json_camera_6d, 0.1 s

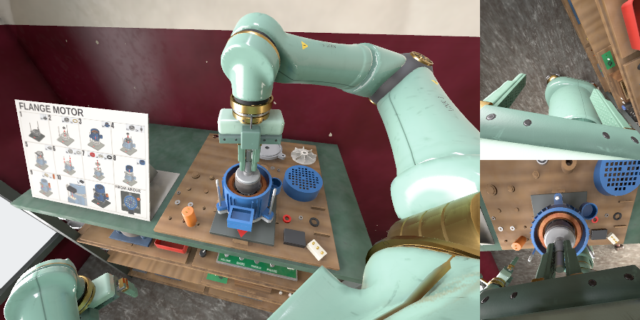R 18 10 381, 0 74 68, 100 2 -2, 14. L -333 375 439, 0 74 68, 83 -38 41, 110. Base. Head -34 43. Camera 1323, 0 -74 -68
{"right": {"position": [0.018, 0.010, 0.381], "rotation": [0.028, -0.676, 0.736, 1.000, 0.021, -0.019], "gripper": 0.014}, "left": {"position": [-0.333, 0.375, 0.439], "rotation": [-0.559, -0.560, 0.612, 0.829, -0.378, 0.412], "gripper": 0.110}, "base": [0.000, 0.000, 0.000], "head": [-0.593, 0.742]}

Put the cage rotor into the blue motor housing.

{"right": {"position": [0.019, 0.021, 0.392], "rotation": [0.028, -0.677, 0.736, 1.000, 0.021, -0.018], "gripper": 0.006}, "left": {"position": [-0.333, 0.375, 0.438], "rotation": [-0.559, -0.561, 0.611, 0.829, -0.378, 0.412], "gripper": 0.110}, "base": [0.000, 0.000, 0.000], "head": [-0.593, 0.742]}
